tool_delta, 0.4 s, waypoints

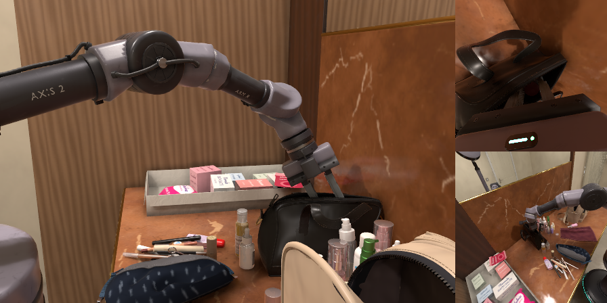R 231 327 814, 47 87 -14, 87 -48 -12, 33. Camera 443, 0 23 97, 100 0 0

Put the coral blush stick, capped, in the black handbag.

R491493501512507468491
